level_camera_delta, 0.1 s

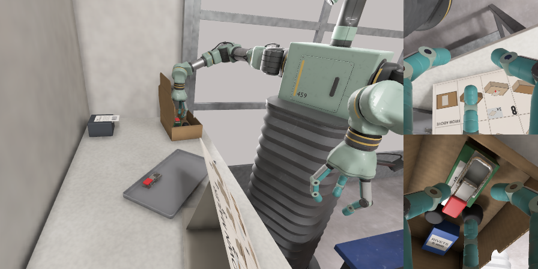R -99 479 1209, -1 100 -1, 93 1 37, 51, tips 0 -34 147, 29 17 146, -28 16 146. L 345 347 407, 0 100 0, 36 0 -93, 52, tips 0 34 147, 30 -17 147, -30 -17 147. Base. Camera 549, 4 44 90, 100 -8 0

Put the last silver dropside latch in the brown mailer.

R515472485500501500501t500499500i499500500m500500500 L500500500500500500501t500500500i500500500m500500500 B500500500
